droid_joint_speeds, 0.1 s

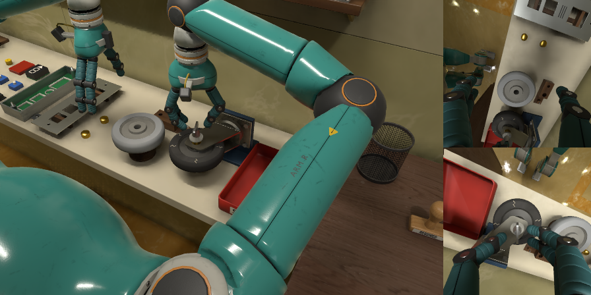R joints 133 43 -68 98 107 -100 -30, 446 10 156, 1 0 -100, -47 88 0, 33, tips 0 -26 145, 12 24 147, -12 25 147. L joints 119 83 -53 119 -64 108 86, 411 226 182, -1 0 -100, 96 28 -1, 126, tips 0 75 145, 12 -74 147, -12 -74 147. Torso joints 330. Base. Camera -20 -330 624, 63 37 -69, 52 -86 1

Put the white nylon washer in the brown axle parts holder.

[-0.07, 0.02, -0.04, 0.09, -0.07, 0.07, 0.15, 0.79, 0.000, 0.013, -0.006, 0.000, -0.010, -0.006, 0.000, -0.010, -0.006, 0.00, 0.00, 0.00, 0.01, 0.00, 0.00, 0.01, 0.00, 0.000, 0.000, 0.000, 0.000, 0.000, 0.000, 0.000, 0.000, 0.000, 0.000, 0.000, 0.000, 0.00]
